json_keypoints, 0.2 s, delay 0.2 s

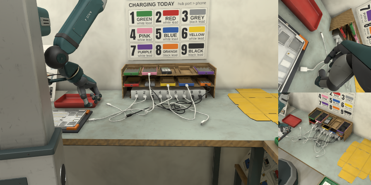R 207 -213 881, -17 -29 -94, 86 -51 0, 11, tips 18 28 107, 18 65 107, 6 43 74. Base. Camera -644 -262 1178, 95 -14 -29, -15 -99 -3
{"arm": {"points": [228.0, -179.0, 993.7, 194.0, -205.4, 880.7, 220.2, -221.1, 880.6], "thumb": [17.7, 28.5, 106.8], "index": [17.6, 64.6, 107.4], "middle": [6.0, 43.3, 74.5]}, "base": [0.0, 0.0, 0.000]}

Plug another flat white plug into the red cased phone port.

{"arm": {"points": [226.1, -176.1, 987.9, 191.8, -205.3, 875.6, 218.7, -220.4, 875.5], "thumb": [17.4, 28.2, 106.3], "index": [17.5, 65.6, 107.4], "middle": [5.7, 43.5, 74.3]}}
